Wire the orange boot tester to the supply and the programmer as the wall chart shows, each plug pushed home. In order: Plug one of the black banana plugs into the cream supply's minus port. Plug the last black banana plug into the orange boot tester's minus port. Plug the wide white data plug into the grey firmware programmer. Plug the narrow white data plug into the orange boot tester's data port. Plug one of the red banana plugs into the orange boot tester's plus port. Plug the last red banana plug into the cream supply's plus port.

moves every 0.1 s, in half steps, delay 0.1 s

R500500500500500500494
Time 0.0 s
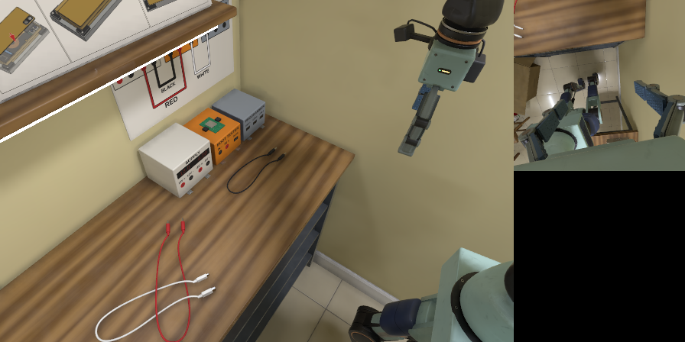C547 R580599372500600500546500589138e606503293

R493510509500506500500
R480524526500516502484
R465540545503528504500
R452554561505540505481
R445564568505546505500
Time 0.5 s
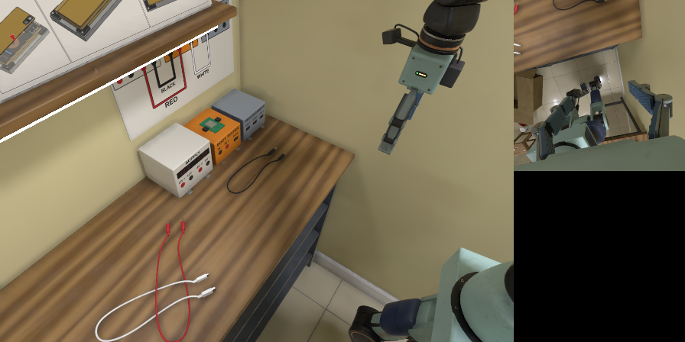C547 R575606379499600501559500580119e601503299

R441570573507548505480
R439572573507550505500
R437572570509550507481
R435574570509550507500
R435576572509550505481
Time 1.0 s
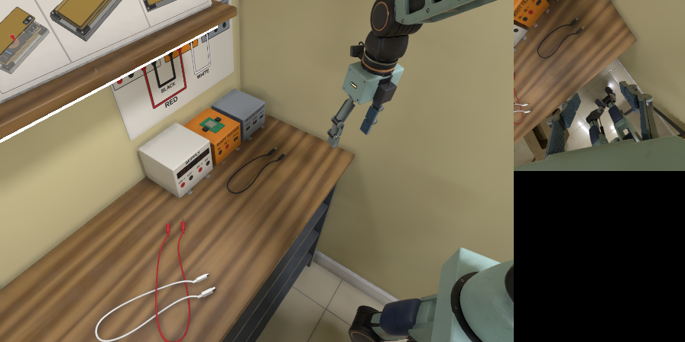C547 R558625398496600507589500545085e584508320

R436574576511550502500
R436568576511548502480
R434566574511550502500
R434568574511550502481
R432570575510550500500
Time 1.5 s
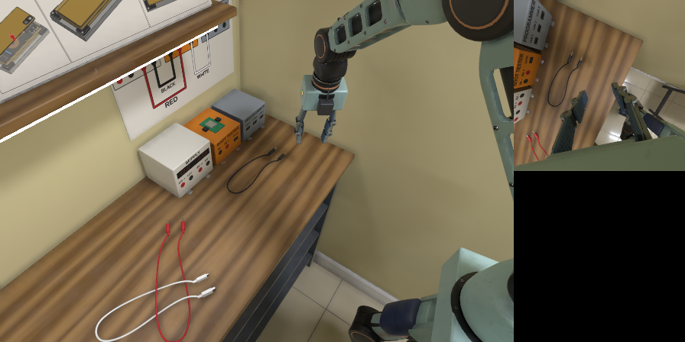C547 R541644418501599515600499500056e563523337

R430572577510550500482
R434570574510550498500
R439566571510546498489
R449554557510538498500
R464538541508526499500
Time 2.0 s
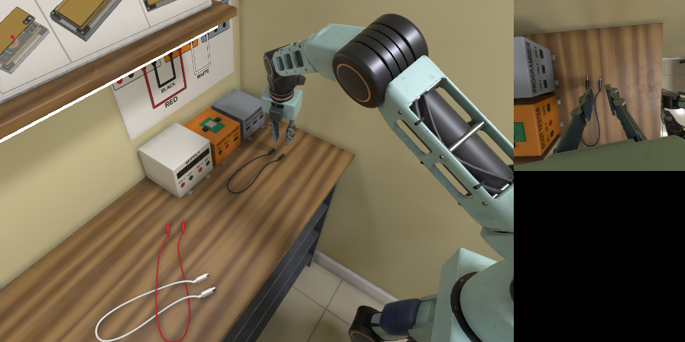C547 R524663438511598519590499456029e543552349

R478520524504516501500
R490508514
R497504507502502502500
hold
hold
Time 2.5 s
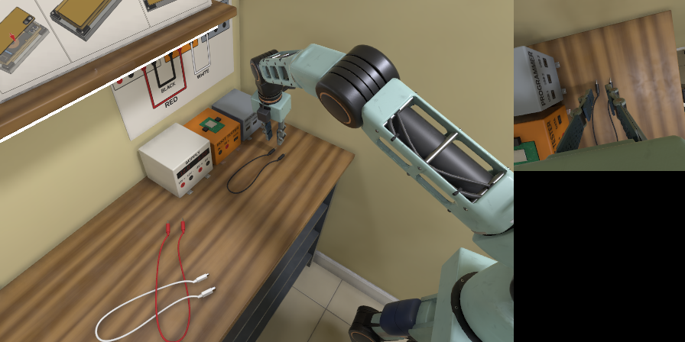C547 R519668442513597520585500447029e540565353

hold
R494518503500506500500
R491540506500514500500
R489558506500518500500
R489560506500518500500
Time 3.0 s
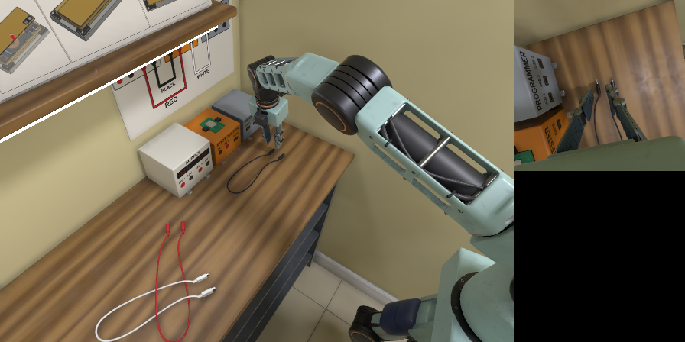C547 R518673443514597519581500441029e539569355

R492550503500512500500
R496536503
R498518500502502502500
hold
R500506500500500500490
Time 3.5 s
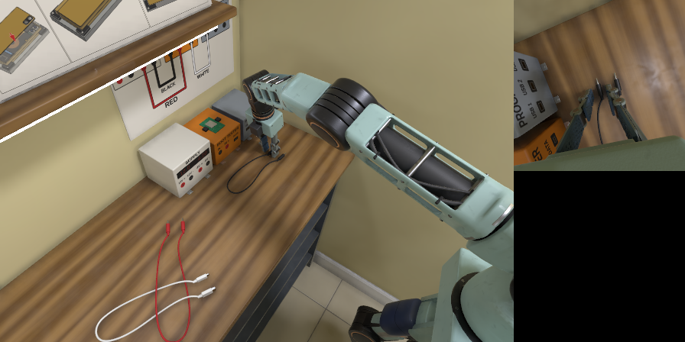C547 R517682444516597519576500435029e538580357

R500506500498500500471
R500506500500500500500
hold
hold
hold
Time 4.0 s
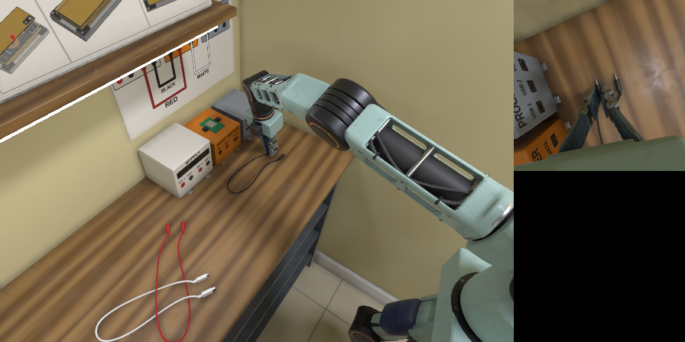C547 R517683444516597519576500435010e538580357

R502492498
R502470498
R500448500
R500442500
R500458500
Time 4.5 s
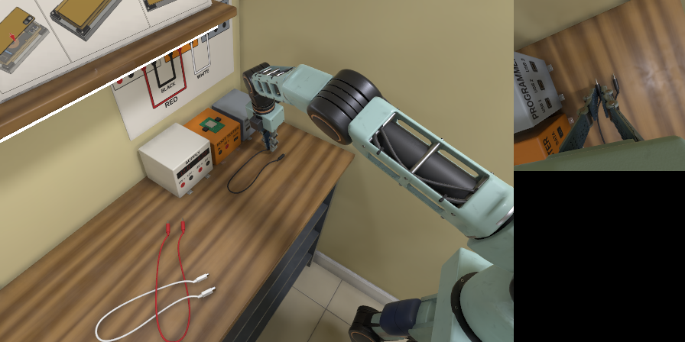C547 R517675443516597519576500435010e538576356

R500480500
hold
hold
hold
R490498490500484500500
R478494479500466500500
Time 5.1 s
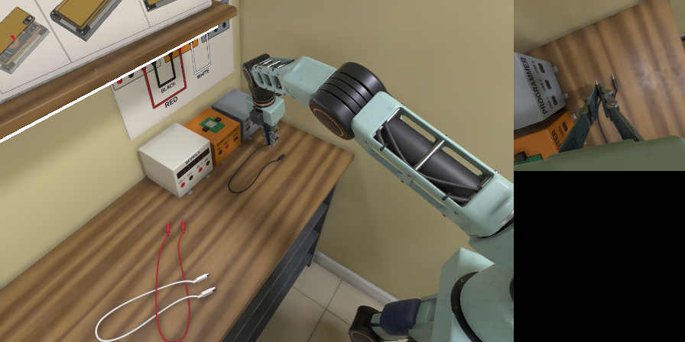C547 R517671444516597519576500435010e538572355

R466492465500450500500
R458492454500438500500
R452492445500430500500
R450490444500426500500
R450490446498424498500
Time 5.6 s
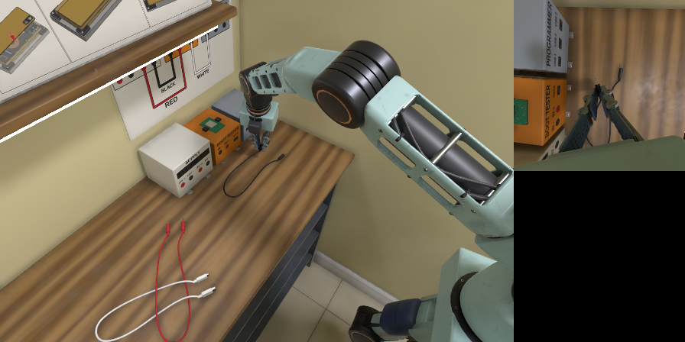C547 R507670434505597524598500478010e537559348

R450488448498426498500
R448490446498424500500
R450490446498426500500
R450490448498424500500
R450496454498428500500
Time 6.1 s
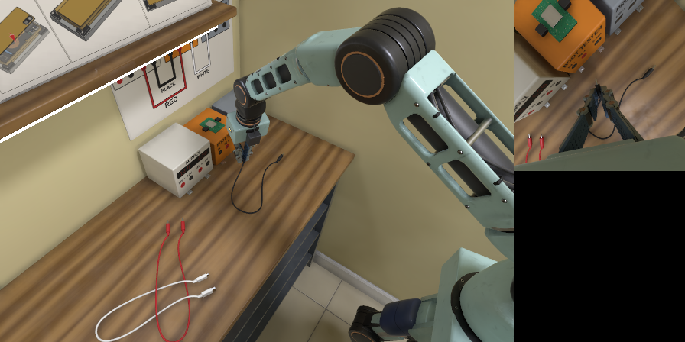C547 R494667418489597522588499548010e543548346

R448518470498442500500
R450540492500462500500
R457538509500482502500
R467520518
R482506513500500502500
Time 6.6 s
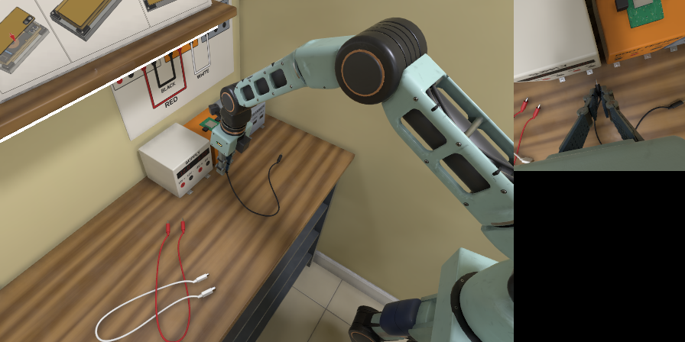C547 R480672413481597514558500582010e544554351

R491502506
hold
hold
hold
R492500503
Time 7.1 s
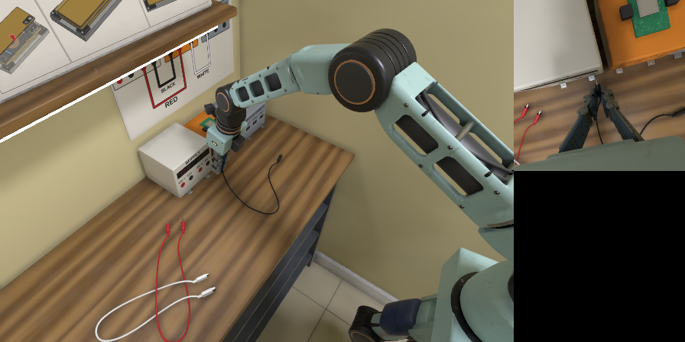C547 R478673415480597514558500582010e543557352

R487498508
R485500509
R487500508
R487500508
R486500511
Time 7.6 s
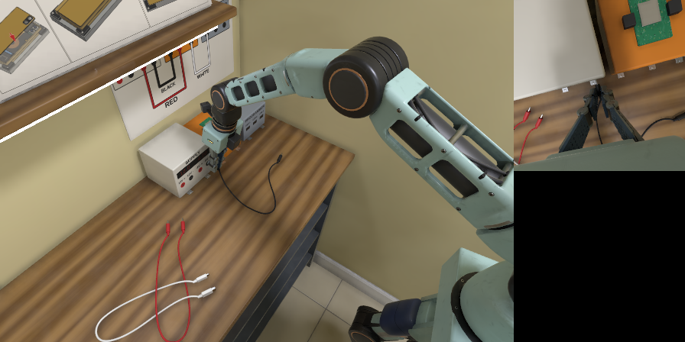C547 R475673416481597514558500582010e541560353

R482500513
R482500513
R480500516
R482500515
R484500513
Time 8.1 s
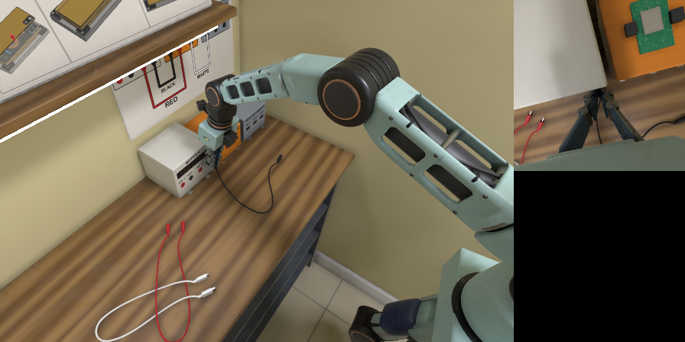C547 R473673418482598513558500582010e540565354

hold
R490500510
R493500505
R496500503
R500498500
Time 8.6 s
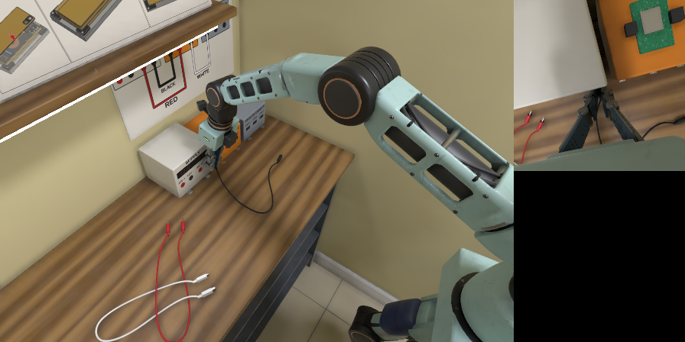C547 R473673418481597513558500582010e540564354

R500498500
hold
hold
R500498500500500500514
hold
hold
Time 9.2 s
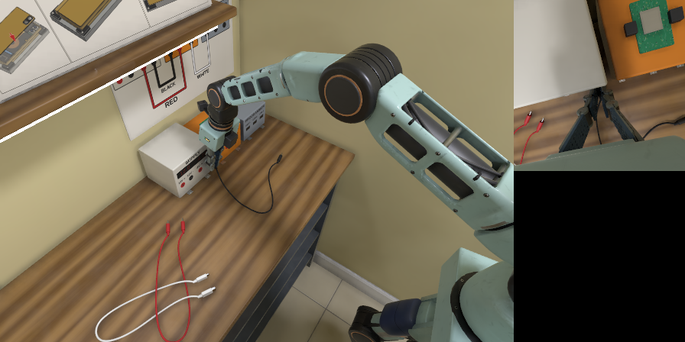C547 R473673418481597514558500582010e540563353

hold
hold
hold
R502490498
R508470497
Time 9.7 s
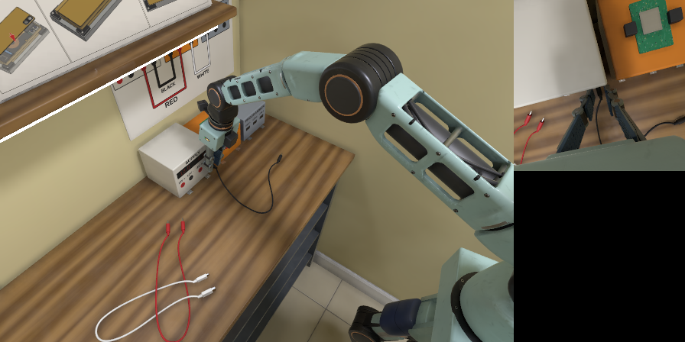C547 R473673418480597514558500582024e541563353

R526458500500512500504
R553464511500534500500
R573478522500552500500
R584488530500564500500
R589496536500568500500
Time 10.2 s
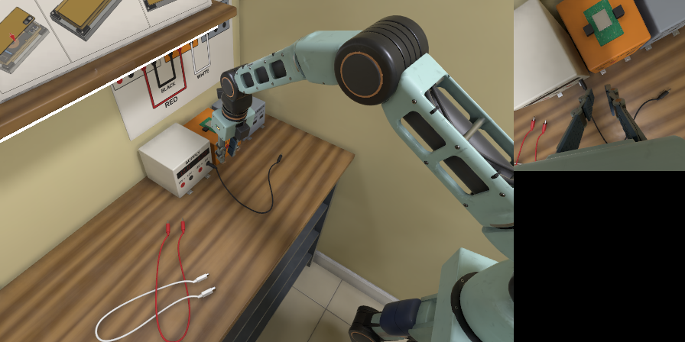C547 R486664421485597519579500562028e543552350

R588498538500570498500
R585502536500570498500
R589506536500570498500
R587510536500566500500
R581514535500564500500
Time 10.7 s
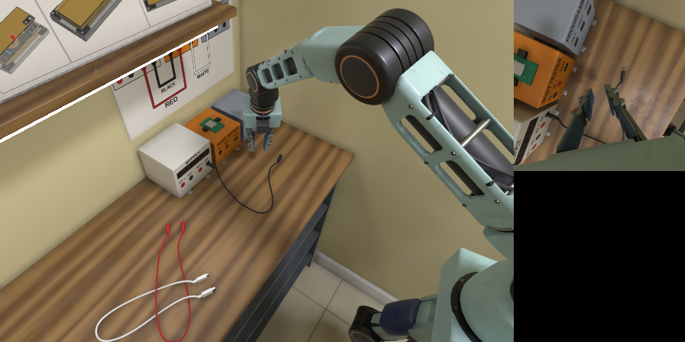C547 R510665431500597524600500500028e543550347

R566516527500552498500
R546512521500536498500
R526508512500522500500
R513504506502510500500
R505502503502504498500
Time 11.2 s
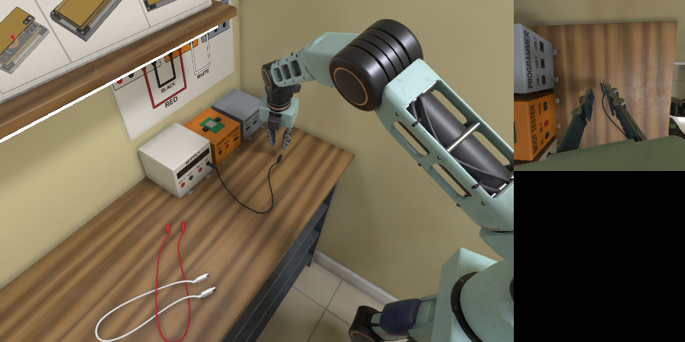C547 R523668437508597522593500464028e542554350

hold
R500502500500500500500
hold
hold
hold
R500518498500502500500
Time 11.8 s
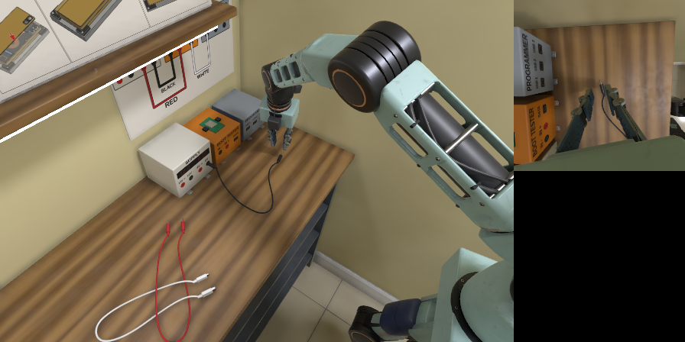C547 R523668437509597523593500463028e542555350

R501536496
R503552491500502500500
R505556491500502500500
R503548493500502500500
R502534498
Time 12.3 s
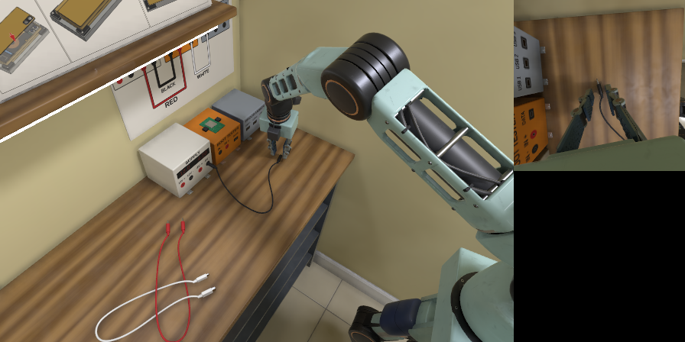C547 R524678435510597522592500462028e540560352

R502516498
R500506500
hold
R500504500500500500490
R500504500500500500490
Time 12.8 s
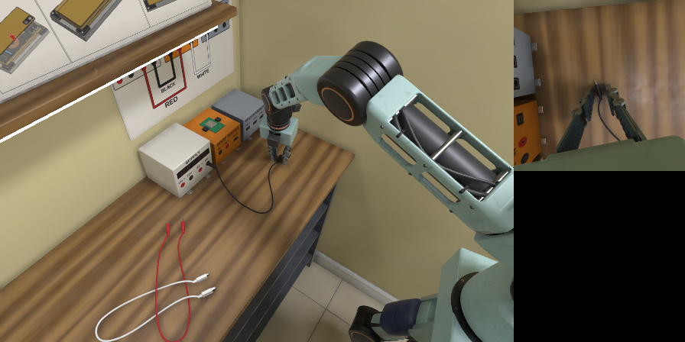C547 R524682435510597523592500461028e540563352

R500504500500500500490
R500502500500500500482
hold
hold
hold
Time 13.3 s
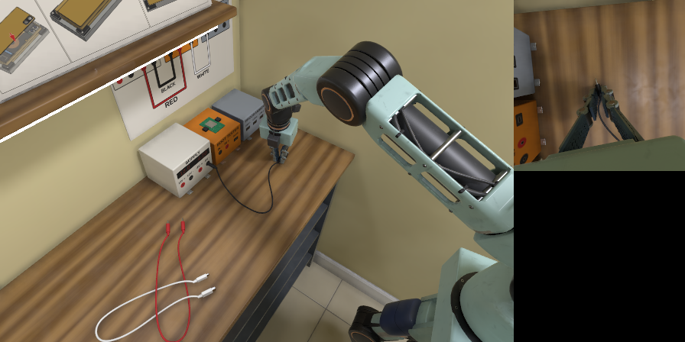C547 R524683435510597523592500461010e540563352

hold
R500496500
R500478498
R498456498e497476484
R498444498
R498448500
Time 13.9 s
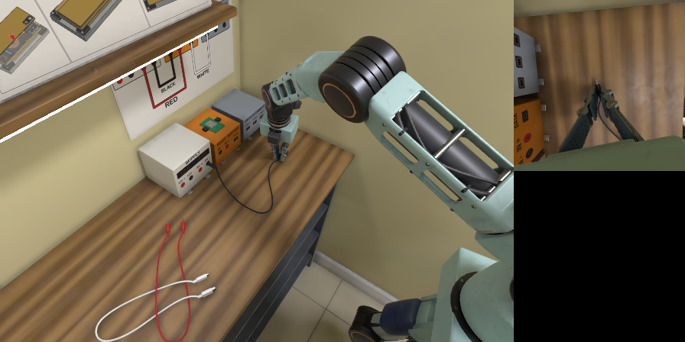C547 R524678435509597523592500461010e540560351

R498468502
hold
R500500500
R500500500
R498498500500498500500
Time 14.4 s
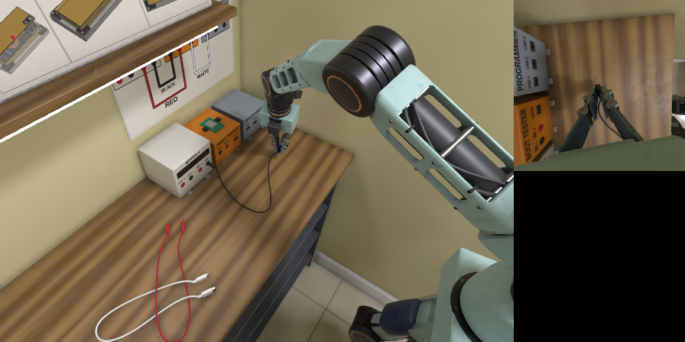C547 R524671435510597523592500461010e540556349

R487496496500486500500
R476494490500470500500
R462492482500450500500
R451492476500436500500
R443490475500432500500
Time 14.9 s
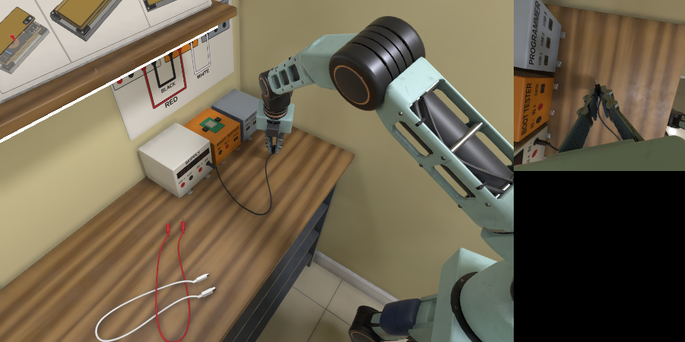C547 R517669432503597525599500489010e542553348

R439488474498428500500
R439488474498426500500
R439488476498424502500
R439490476498424502500
R440492480500430502500
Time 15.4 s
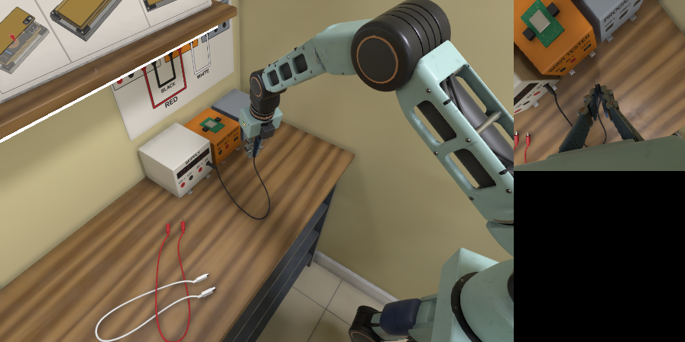C547 R501667425487597520584500555010e548547351

R442516492500444500500
R448540505500462500500
R458540515
R469520520500496502500
R482508513
